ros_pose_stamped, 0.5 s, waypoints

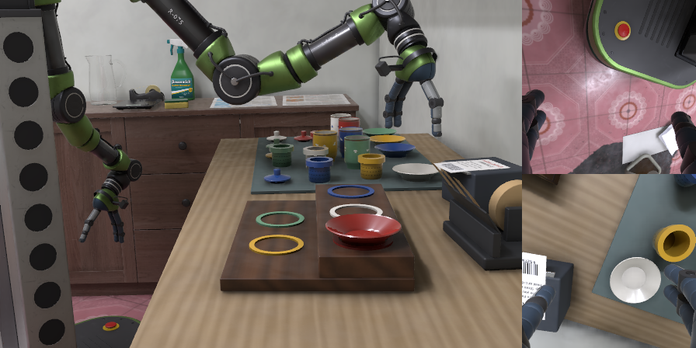R 421 -726 915, 0 0 -100, 26 96 0, 114, tips 0 -66 145, 12 65 147, -12 65 146. L 218 278 484, -28 -10 -95, -92 -23 30, 126, tips 0 75 145, 12 -74 147, -12 -74 147. Base. Camera -602 -1444 1114, 64 74 -23, 75 -66 -3
right_pose: {position: {x: 0.4206, y: -0.7261, z: 0.9148}, orientation: {x: 0.132, y: 0.991, z: 0.000, w: 0.002}}
right_gripper: {position: 0.1137}
right_thumb: {thumb_x: 0.0000, thumb_y: -0.0659, thumb_z: 0.1453}
right_index: {index_x: 0.0115, index_y: 0.0647, index_z: 0.1469}
right_middle: {middle_x: -0.0115, middle_y: 0.0650, middle_z: 0.1464}
left_pose: {position: {x: 0.2177, y: 0.2784, z: 0.4845}, orientation: {x: 0.781, y: -0.605, z: -0.081, w: 0.129}}
left_gripper: {position: 0.1261}
left_thumb: {thumb_x: 0.0000, thumb_y: 0.0752, thumb_z: 0.1454}
left_index: {index_x: 0.0115, index_y: -0.0741, index_z: 0.1465}
left_middle: {middle_x: -0.0115, middle_y: -0.0741, middle_z: 0.1465}
base: {forward: 0.0000, left: 0.0000, turn_left: 0.000}

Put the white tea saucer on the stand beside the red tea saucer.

right_pose: {position: {x: 0.4806, y: -0.6952, z: 0.8905}, orientation: {x: 0.101, y: 0.995, z: 0.001, w: 0.003}}
right_gripper: {position: 0.1141}
right_thumb: {thumb_x: 0.0000, thumb_y: -0.0653, thumb_z: 0.1452}
right_index: {index_x: 0.0115, index_y: 0.0651, index_z: 0.1468}
right_middle: {middle_x: -0.0115, middle_y: 0.0656, middle_z: 0.1462}
left_pose: {position: {x: 0.2178, y: 0.2785, z: 0.4844}, orientation: {x: 0.781, y: -0.605, z: -0.081, w: 0.130}}
base: {forward: 0.0001, left: 0.0001, turn_left: 0.000}
